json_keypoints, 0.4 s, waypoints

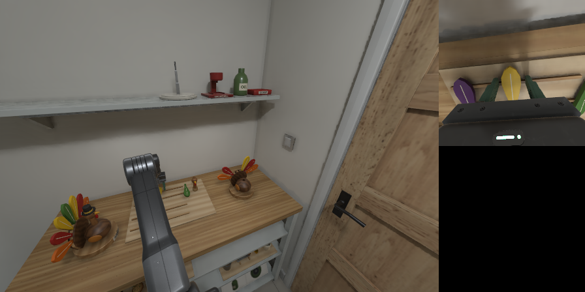R 781 55 887, 0 0 -100, -2 -100 0, 58. Base. Camera -81 -34 1569, 84 -34 -42, -37 -93 0
{"arm": {"points": [780.9, 55.0, 1006.9, 781.5, 93.8, 886.9, 780.1, 16.1, 886.9]}, "base": [0.0, 0.0, 0.000]}

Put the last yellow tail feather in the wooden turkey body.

{"arm": {"points": [781.1, 55.6, 1008.1, 781.2, 83.4, 888.1, 780.2, 27.6, 888.1]}, "base": [0.1, 0.1, 0.000]}
